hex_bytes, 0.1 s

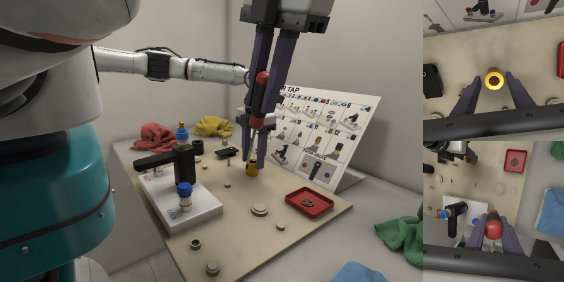R 85 80 389, -11 98 18, 52 21 -83, 29. L 127 324 644, 0 100 0, 53 0 -85, 56. Base. Camera 382, -1 36 93, 100 2 0

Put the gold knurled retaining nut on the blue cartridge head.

800800800800800800FF57FE80C837800800800907800800800
